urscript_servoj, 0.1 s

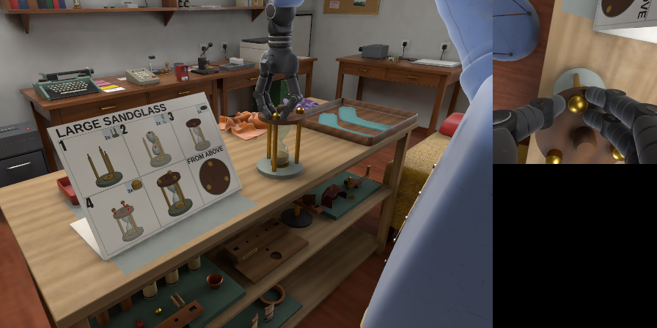R joints 142 33 -117 120 -72 38 165, 607 -132 214, 0 0 -100, 99 15 0, 22, tips 0 -23 176, 15 22 177, -15 22 177. Torso joints 438. Base. Camera 25 578 493, 63 -64 -44, -71 -70 -1
servoj([2.4713, 0.5704, -2.0389, 2.1012, -1.2534, 0.6623, 2.8830])
rq_move(217)
set_thumb([0.000, -0.023, 0.176])
set_index([0.015, 0.022, 0.177])
set_middle([-0.015, 0.022, 0.177])
set_torso([0.438])
set_base([0.000, 0.000, 0.0000])

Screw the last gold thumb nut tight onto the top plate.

servoj([2.4737, 0.5705, -2.0387, 2.0985, -1.2558, 0.6657, 2.8789])
rq_move(215)
set_thumb([0.000, -0.024, 0.177])
set_index([0.015, 0.023, 0.178])
set_middle([-0.015, 0.023, 0.178])
set_base([0.000, 0.000, 0.0002])
